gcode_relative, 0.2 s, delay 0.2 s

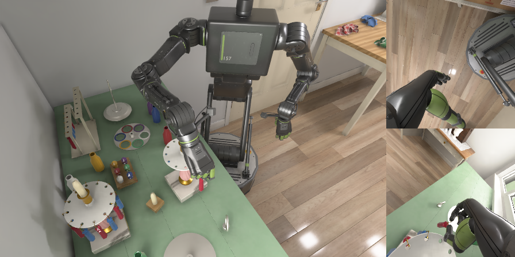R 610 -101 976, -8 -8 -99, 72 69 -12, 3, tips 18 33 107, 19 58 108, 7 45 63, -10 43 56, -22 42 51. L 85 268 698, -78 7 -62, -62 -19 76, 96, tips 15 12 123, 21 -106 124, 4 -106 125, -13 -107 122, -28 -104 102. Base. Camera 1026 -65 1630, -68 -10 -73, -13 99 -1

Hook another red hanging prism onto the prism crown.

T1 G91 G1 X0.0 Y0.0 Z0.0 A0.0 B0.0 C0.0 S0.0
